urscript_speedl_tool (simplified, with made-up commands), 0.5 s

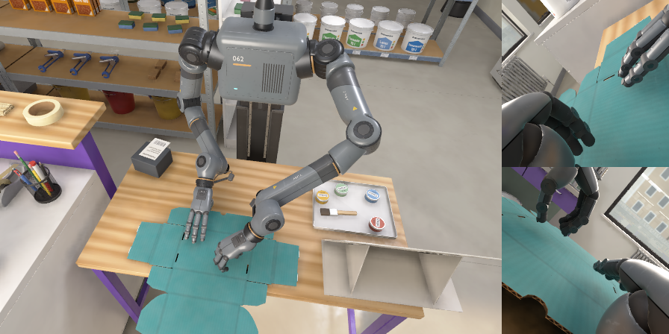R -134 939 584, -5 95 -30, -14 -31 -94, 96, tips 18 18 108, 32 134 106, 6 142 111, -21 136 106. L -37 901 440, -7 100 -4, 91 8 40, 30, tips 17 -23 123, 26 -70 125, 6 -70 124, -15 -70 121. Base. Camera 1752, 3 73 68, 100 -3 0

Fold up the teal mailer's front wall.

right: speedl(in_tool([0.000, 0.000, 0.000, 0.00, 0.00, 0.00]), a=5)
right: rq_move(0)
right: set_thumb([0.000, 0.000, 0.000])
right: set_index([0.000, 0.000, 0.000])
right: set_middle([0.000, 0.000, 0.000])
right: set_ring([0.000, 0.000, 0.000])
left: speedl(in_tool([0.042, 0.032, 0.041, -0.14, 0.03, 0.23]), a=5)
left: rq_move(173)
left: set_thumb([0.000, 0.000, 0.000])
left: set_index([0.000, 0.000, 0.000])
left: set_middle([0.000, 0.000, 0.000])
left: set_ring([0.000, 0.000, 0.000])
set_base([0.000, 0.000, 0.000])
